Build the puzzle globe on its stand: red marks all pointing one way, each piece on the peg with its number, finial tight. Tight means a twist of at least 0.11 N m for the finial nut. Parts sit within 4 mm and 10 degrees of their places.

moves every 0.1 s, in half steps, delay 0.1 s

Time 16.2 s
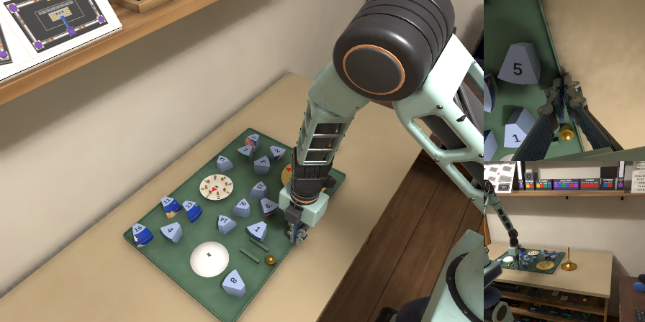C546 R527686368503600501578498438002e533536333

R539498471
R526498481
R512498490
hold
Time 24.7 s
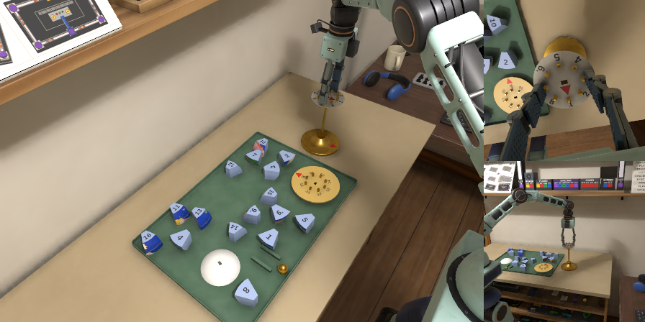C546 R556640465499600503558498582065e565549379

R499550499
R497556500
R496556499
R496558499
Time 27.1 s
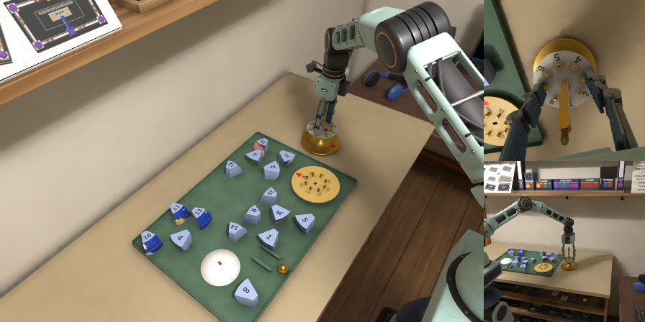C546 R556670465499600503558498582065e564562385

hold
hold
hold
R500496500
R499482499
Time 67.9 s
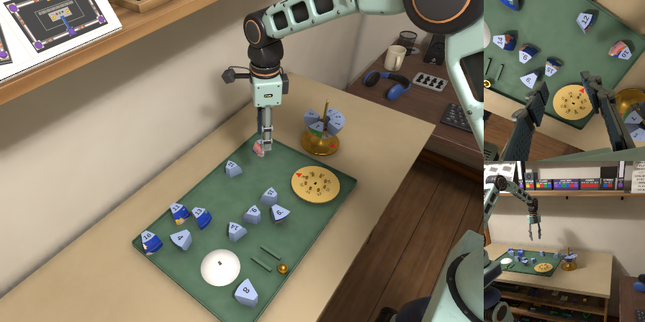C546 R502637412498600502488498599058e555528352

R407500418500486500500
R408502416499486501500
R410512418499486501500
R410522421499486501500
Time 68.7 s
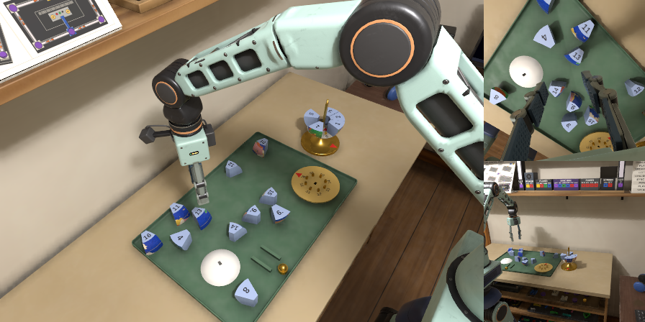C546 R463647377499600501468498595058e535538342

R439594445500490503500
R455592455500492503500
R474572473
R490544490
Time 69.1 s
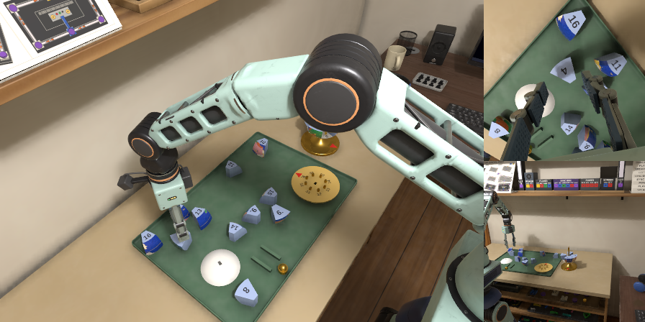C546 R451667366498600501461498592058e523552339

R500518500
hold
R500500500500500500500
R500500500
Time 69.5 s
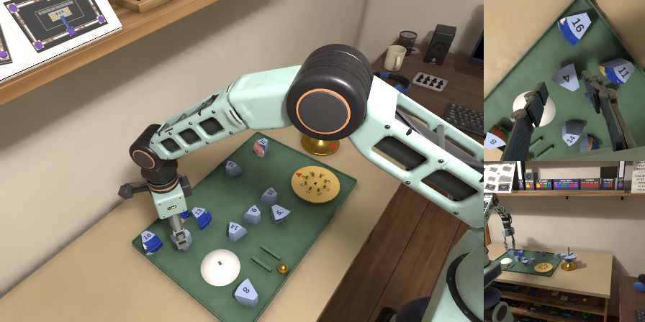C546 R450671366497600501461498592058e521555339

hold
hold
R500508500
R500520500
R500528500
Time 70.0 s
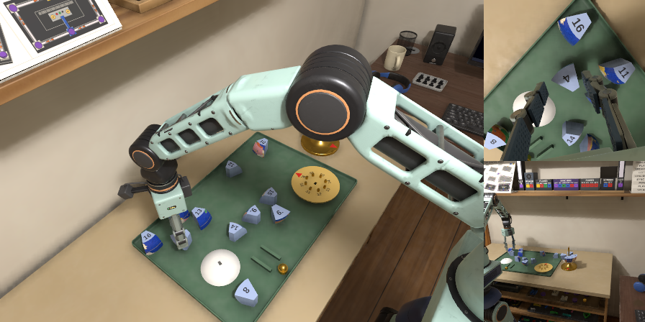C546 R450671366497600501461498592058e521555339

R500528500
R500520500
R500508500500500500476
R500502500
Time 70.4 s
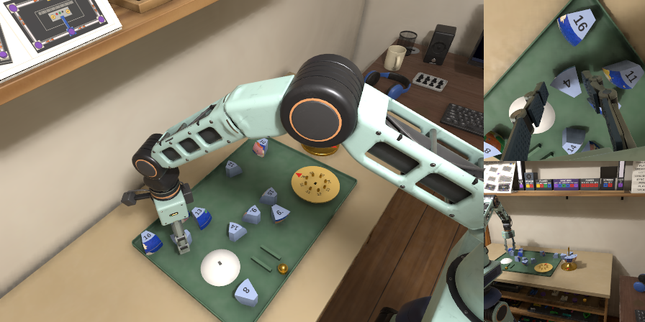C546 R450677366498600501461498592058e519559339

hold
hold
hold
hold
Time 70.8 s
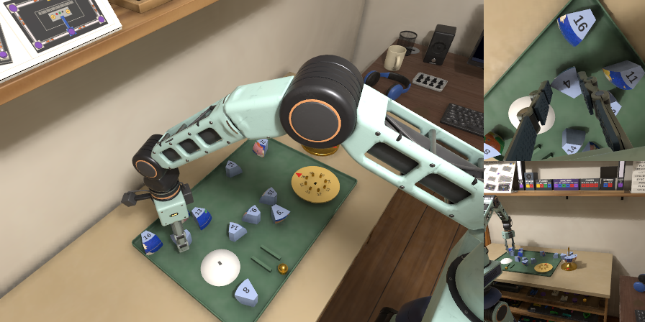C546 R450677366498600501461498592044e519559339

R500498500
R501482501500502500500
R504460507500504500500
R519428523500514500500
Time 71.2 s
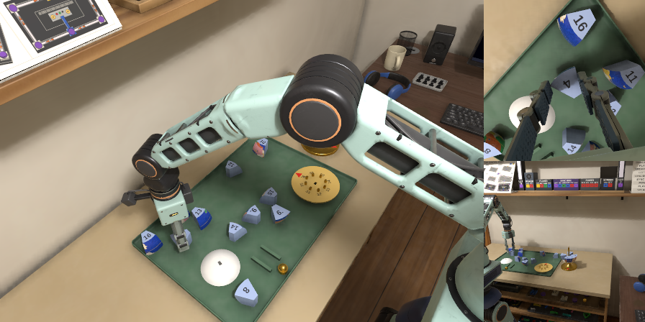C546 R450676366498600501462498592044e520558339

R537404543500524500500
R554392559500532500500
R566398567499538499500
R566402570499540499500
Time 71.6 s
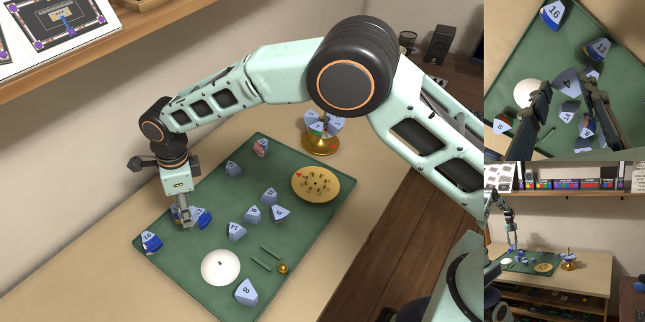C546 R458657374497600502477497597044e528545340

R567400572499542499500
R567406574500542497500
R570416580500544497500
R573444588500548500500
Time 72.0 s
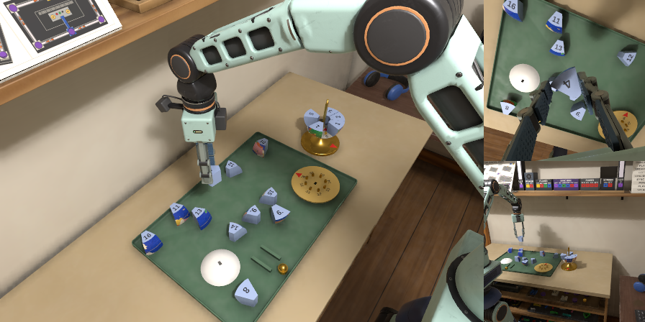C546 R473636390498600502508498600044e540533342

R579468594500552500500
R585490599500554500500
R588498602500554500500
R588502602501554499500
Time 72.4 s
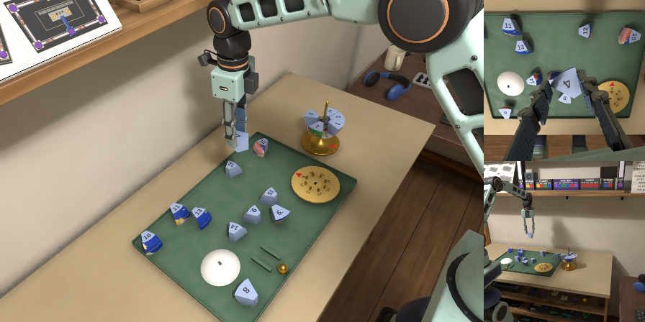C546 R490628410499600502545498589044e547531347

R587502601501554499500e510518539
R585504596501552499500
R585502594501552499500
R588502596501554499500
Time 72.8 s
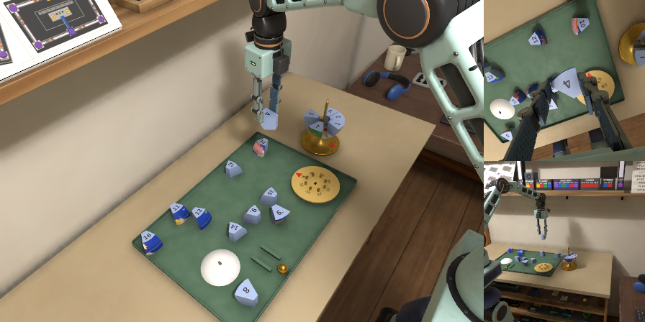C546 R510628431500600502576498564044e550534356

R585502596501554501500
R585502596501554501500
R585502596500552500500
R585502596501552499500
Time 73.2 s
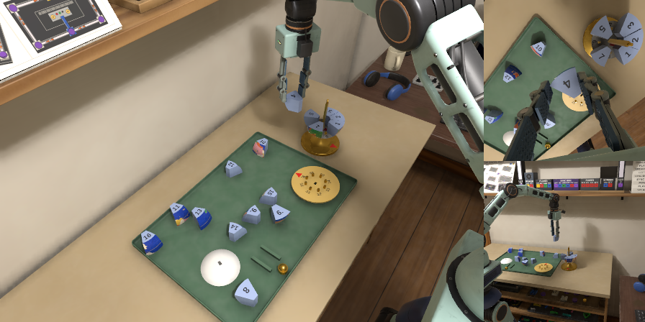C546 R529628452501600502596498528044e555543369

R586506598503552500500
R578524587503546500500
R565548574503540500500
R538572550501526501500
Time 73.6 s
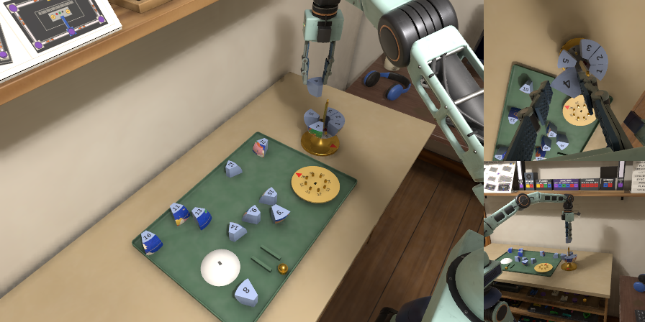C546 R548631472502600501600498491044e565560385

R514582526501512501500
R500566508
R497544503
R499518501
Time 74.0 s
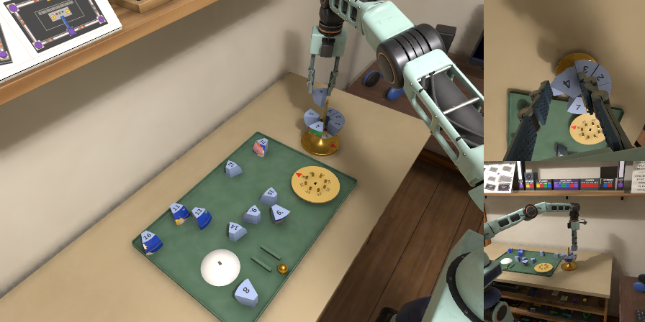C546 R553646478502600501598498478044e569573392

hold
hold
hold
R500512497
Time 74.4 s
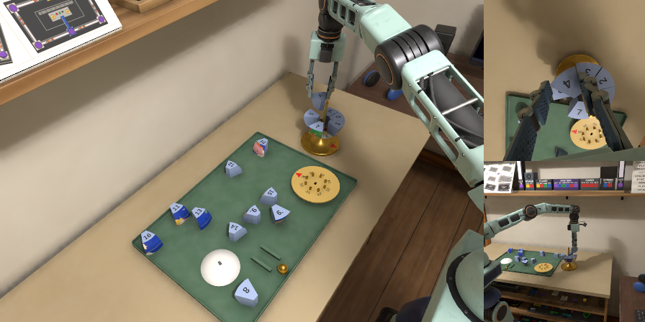C546 R553649479502600502598498478044e568574392

R503524494497502500500
R503530494
R503530494
R500526492
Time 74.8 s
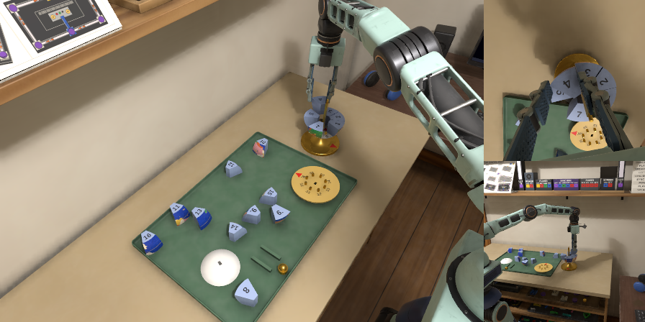C546 R553653478502600501597498477044e568575392

R500520492
R501510496
hold
hold
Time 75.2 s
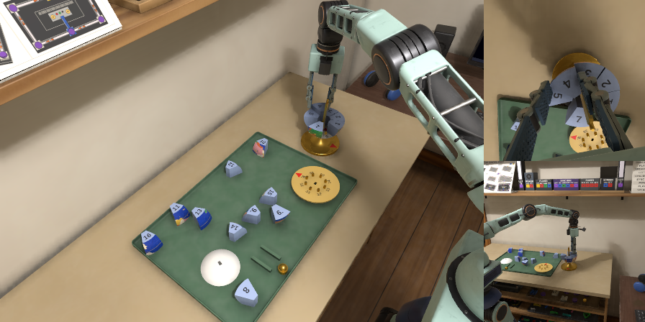C546 R554658476502600501597498477044e567573391

R501500499503500500500
R501502499
R500506500
R501510501
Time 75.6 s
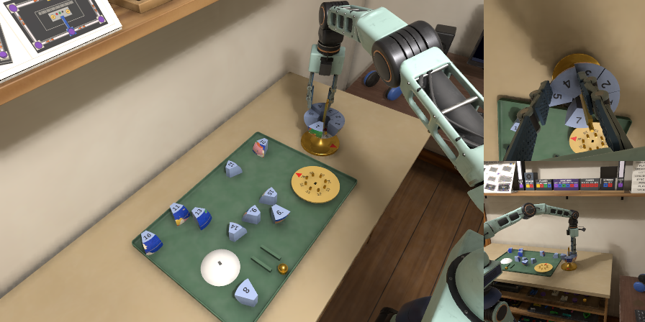C546 R554658476502600502597498477044e566571390

R500512500
R500510500
hold
hold
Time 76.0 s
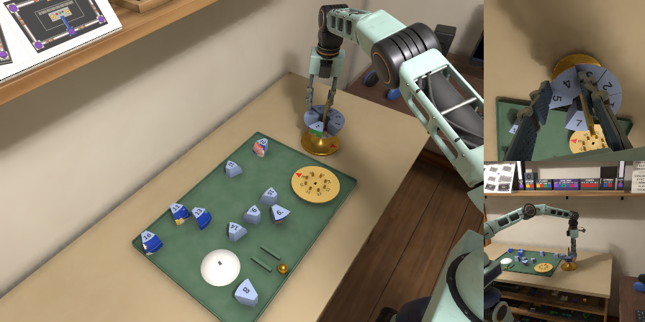C546 R554660476502600502597498477044e566573390

hold
R500500500500500500514
R500500500500500500510
hold
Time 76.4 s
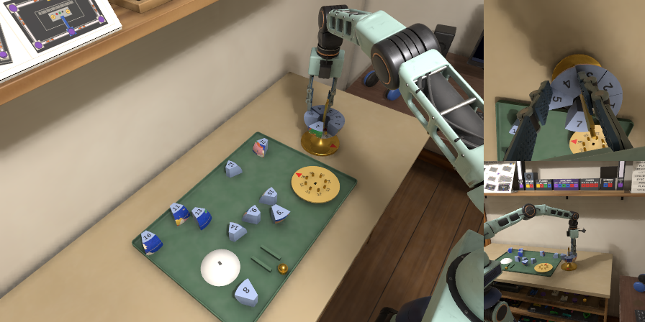C546 R554660476502600502597498477046e566573391

hold
R500490500
R499472499
R500442497
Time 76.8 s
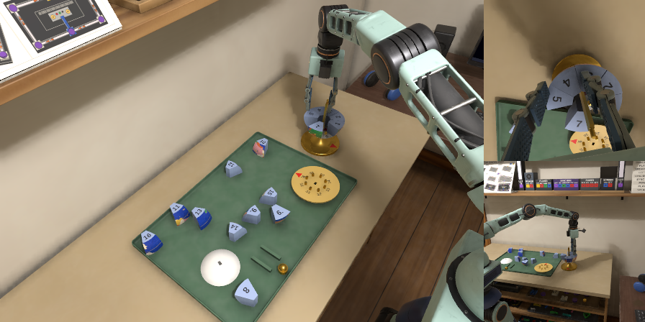C546 R554660477502600502597498477054e566572390

R498412496500498500500
R491402480500490500500
R480420448499480499500e474416451
R465448418499468499500
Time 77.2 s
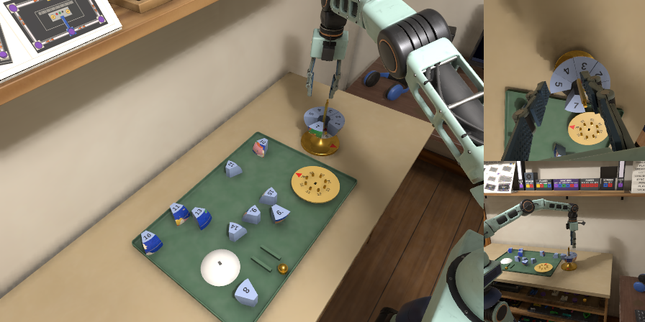C546 R553643475502600502598499480054e566563387

R456476395500460500500
R453494384499456499500
R450502378499456499500
R448504377499456499500
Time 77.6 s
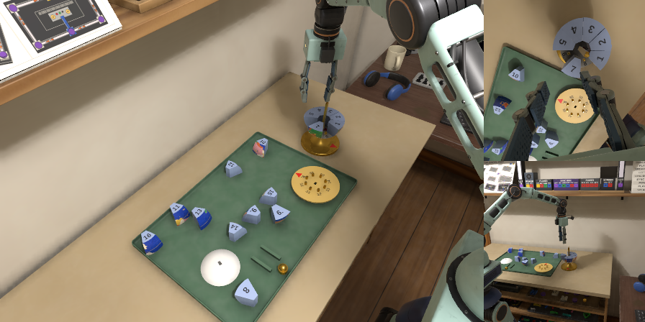C546 R544636454501600503600498508054e559541370

R450502376499456499500
R452502376496454499504
R452506376496454499500
R451524380499456499500
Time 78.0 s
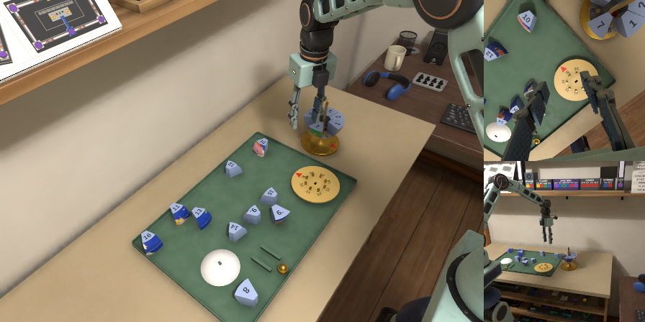C546 R532637428501600504591498541055e559527353

R453550384499458499500
R457572391497462500500
R457586399497464500500
R461592411499466499500
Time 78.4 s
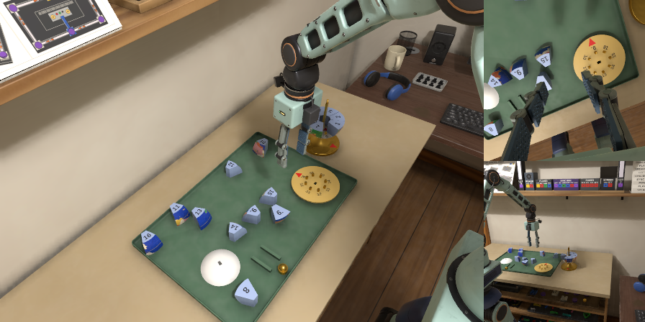C546 R522647403500600503574498567058e557522343

R468596423500472500500
R478584444499480501500
R489558471499490501500
R497530489
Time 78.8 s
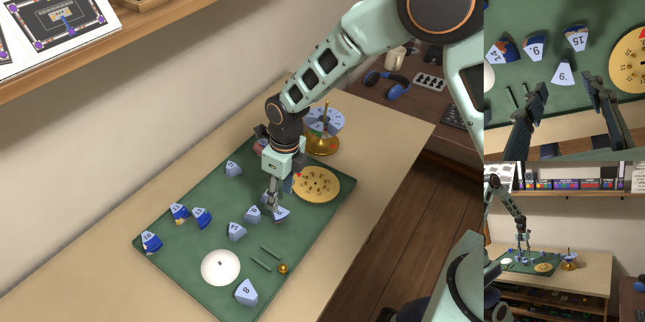C546 R514667386500600503558497581058e549527344

R500512497
hold
hold
hold
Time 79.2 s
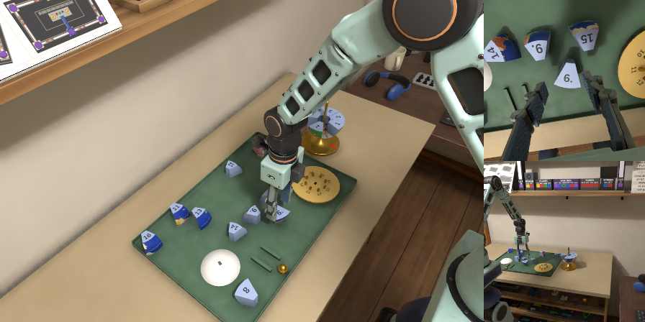C546 R514671385500600503557498582058e547529345

R503510500
R504520498500498500500
R503528500
R501528501
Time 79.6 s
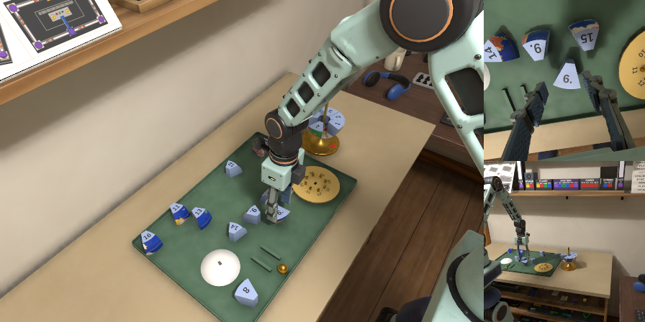C546 R515673385499600503557498582058e546530346

R501520501
R500510500500500500476
hold
hold
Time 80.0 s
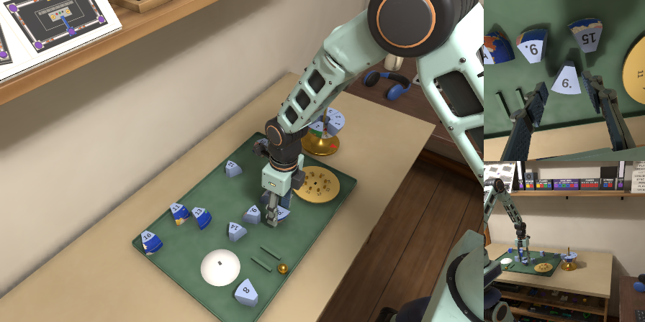C546 R515677385500600503556498583058e545533348

hold
hold
hold
R500498500
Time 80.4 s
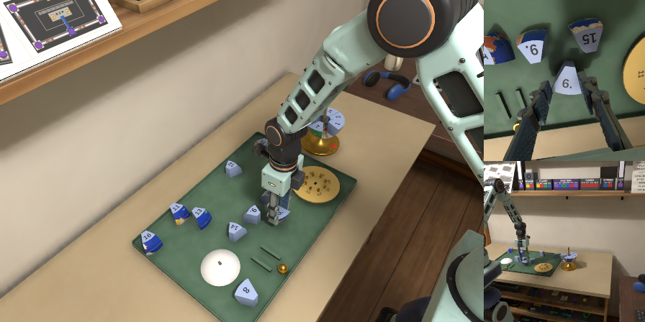C546 R515677385500600503556498583044e545533348

R500484500
R500466503500502500500
R505442513500510500500
R512424531500522500500
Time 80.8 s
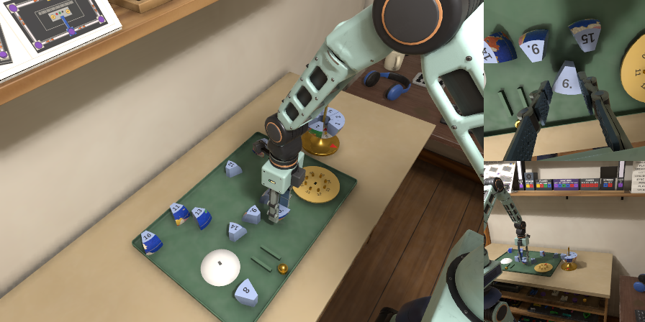C546 R515674385499600503557498582044e546531347

R522416559500542500500
R528420584500560500500e518484492
R531430604500572500500
R533446614500578500500
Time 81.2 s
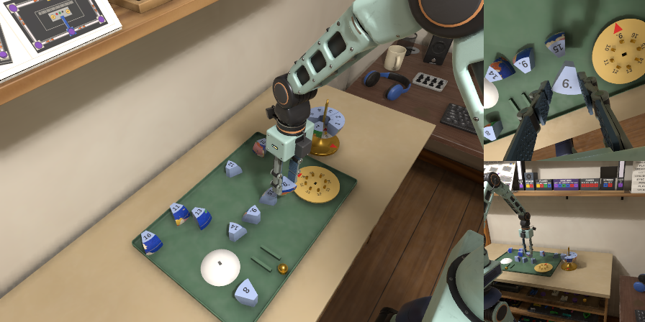C546 R519657397500600503579498562044e553525343

R538472621500582500500
R538494621500582500500
R539502619501584499500
R540500615501584499500
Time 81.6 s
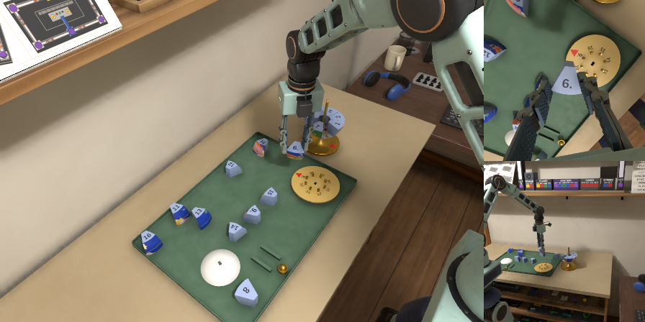C546 R528649422502600501600498506044e551531352

R539500613503582500500
R537502615503582500500
R536498614503580500500
R533496605503572500500
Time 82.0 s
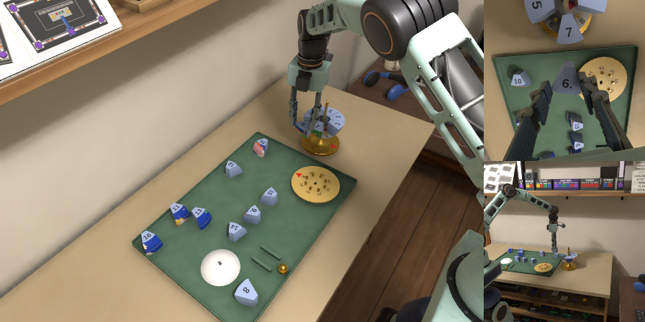C546 R537649446503600499584497446044e549545367

R525496576503552500500
R514500546503534500500
R505498521504516501500
hold
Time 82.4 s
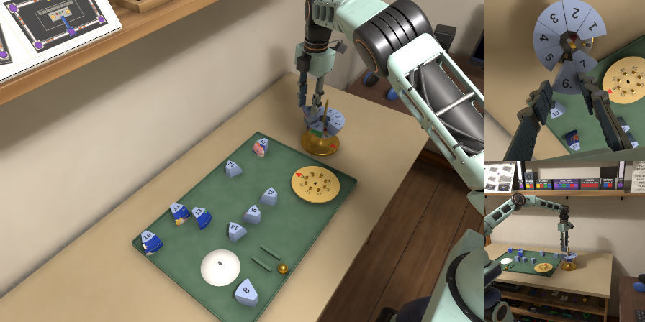C546 R543649463503600498555497417044e553559378

hold
hold
R501512499499502501500
R503522497
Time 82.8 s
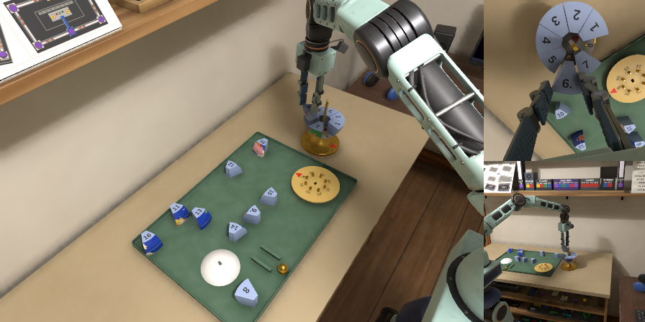C546 R543649463503600500554498416044e553558378

R504530498499502501500
R504528501
R509526503
R510520501
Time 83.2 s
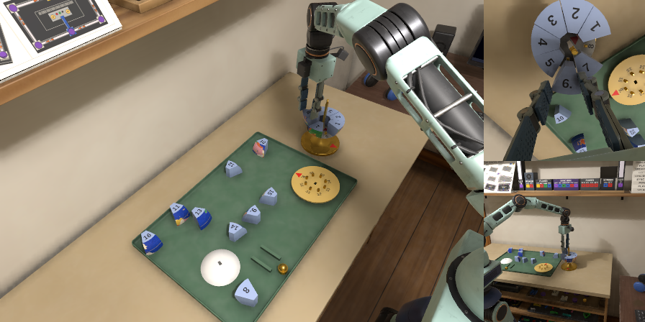C546 R543654463502600499553498415044e553560380

R507510501
hold
R500500500
hold
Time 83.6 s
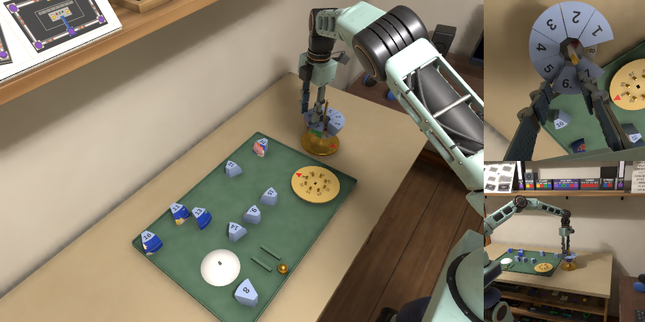C546 R545657463502600499553498415044e553561380

hold
R500502500500498500500
R501506501
R501510501
R501510499
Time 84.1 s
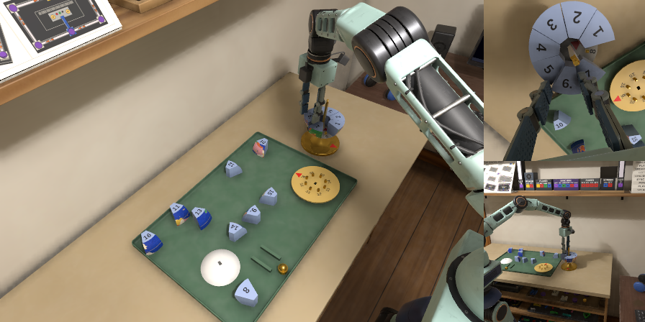C546 R545658463502600499553498415044e553562381

R500510497
R499508499
R500506500
hold
